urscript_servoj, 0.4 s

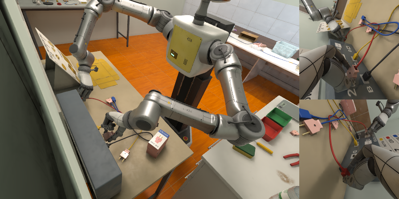R joints 101 45 -126 84 -143 -15 -154, 711 -111 65, 55 11 -83, -6 99 9, 6, tips 16 34 134, 17 65 135, 7 48 68, -11 46 60. L joints 51 62 -46 107 85 -50 -53, 700 223 134, 51 -1 -86, 2 100 -1, 14, tips 15 -31 134, 17 -73 135, 7 -49 68, -11 -47 60. Torso joints 682. Base. Camera 834 571 686, -50 -54 -67, -81 57 14
servoj([1.7633, 0.7920, -2.1965, 1.4664, -2.4882, -0.2683, -2.6913]) # right
rq_move(240) # right
set_thumb([0.016, 0.034, 0.134]) # right
set_index([0.017, 0.065, 0.135]) # right
set_middle([0.007, 0.048, 0.068]) # right
set_ring([-0.011, 0.046, 0.060]) # right
servoj([0.8871, 1.0780, -0.8070, 1.8701, 1.4775, -0.8746, -0.9189]) # left
rq_move(221) # left
set_thumb([0.015, -0.031, 0.134]) # left
set_index([0.017, -0.073, 0.135]) # left
set_middle([0.007, -0.049, 0.068]) # left
set_ring([-0.011, -0.047, 0.060]) # left
set_torso([0.682])
set_base([0.000, 0.000, 0.0000])

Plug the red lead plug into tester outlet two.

servoj([1.7630, 0.7904, -2.1977, 1.4638, -2.4890, -0.2706, -2.6897]) # right
rq_move(255) # right
set_thumb([0.020, 0.073, 0.115]) # right
set_index([0.026, 0.023, 0.109]) # right
servoj([0.8949, 1.0678, -0.8089, 1.8500, 1.4815, -0.8782, -0.9304]) # left
rq_move(255) # left
set_thumb([0.018, -0.071, 0.116]) # left
set_index([0.024, -0.031, 0.114]) # left
set_ring([-0.011, -0.046, 0.060]) # left
set_base([0.000, 0.000, -0.0002])
